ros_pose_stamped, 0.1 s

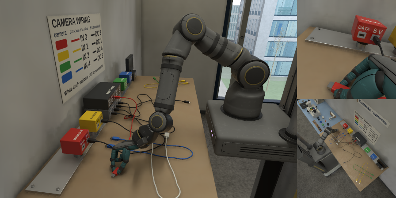R 490 246 12, 18 47 -87, 93 -36 0, 2, tips 14 29 105, 13 49 106, 6 38 53. Base. Camera 315 740 495, 13 -90 -41, -99 -14 1
pose: {position: {x: 0.4897, y: 0.2462, z: 0.0122}, orientation: {x: -0.798, y: -0.545, z: -0.213, w: 0.148}}
gripper: {position: 0.0021}
thumb: {thumb_x: 0.0142, thumb_y: 0.0289, thumb_z: 0.1047}
index: {index_x: 0.0132, index_y: 0.0488, index_z: 0.1055}
middle: {middle_x: 0.0056, middle_y: 0.0383, middle_z: 0.0528}
base: {forward: 0.0000, left: 0.0000, turn_left: 0.000}

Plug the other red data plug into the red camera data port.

pose: {position: {x: 0.4897, y: 0.2463, z: 0.0120}, orientation: {x: -0.798, y: -0.544, z: -0.213, w: 0.148}}
gripper: {position: 0.0000}
thumb: {thumb_x: 0.0142, thumb_y: 0.0419, thumb_z: 0.0997}
index: {index_x: 0.0152, index_y: 0.0371, index_z: 0.1013}
middle: {middle_x: 0.0056, middle_y: 0.0383, middle_z: 0.0530}
base: {forward: -0.0001, left: 0.0002, turn_left: 0.000}
